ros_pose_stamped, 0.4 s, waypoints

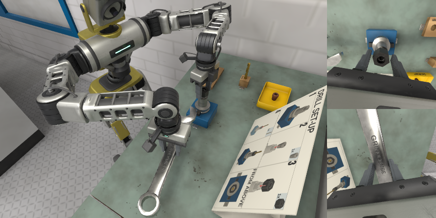R 536 -135 150, 0 -1 -100, -90 -45 0, 37. L 436 131 149, 0 0 -100, -9 100 0, 51. Base. Camera 807 -340 713, -55 39 -74, 66 74 -9
right_pose: {position: {x: 0.5365, y: -0.1353, z: 0.1504}, orientation: {x: 0.850, y: -0.527, z: 0.003, w: 0.002}}
right_gripper: {position: 0.0375}
left_pose: {position: {x: 0.4362, y: 0.1311, z: 0.1492}, orientation: {x: -0.047, y: 0.999, z: 0.000, w: 0.002}}
left_gripper: {position: 0.0508}
base: {forward: 0.0000, left: 0.0000, turn_left: 0.000}

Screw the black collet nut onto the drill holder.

right_pose: {position: {x: 0.5361, y: -0.1353, z: 0.1527}, orientation: {x: 0.850, y: -0.527, z: 0.002, w: 0.001}}
right_gripper: {position: 0.0275}
left_pose: {position: {x: 0.4361, y: 0.1314, z: 0.1479}, orientation: {x: -0.506, y: 0.863, z: 0.001, w: 0.001}}
